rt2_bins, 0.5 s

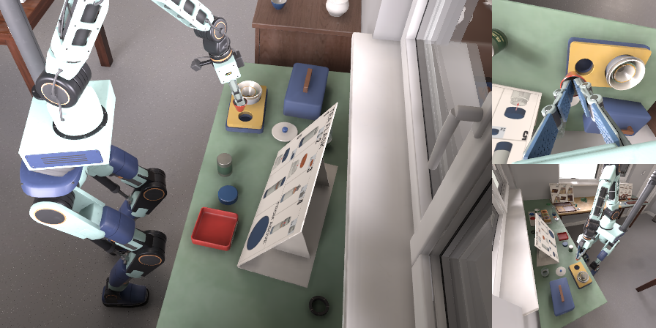R 484 104 144, 26 3 -97, -16 99 -1, 17. Base. Camera 400 -955 1152, 6 62 -78, 99 -10 0

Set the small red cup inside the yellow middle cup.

0 154 212 127 128 128 172 224 128 128 128
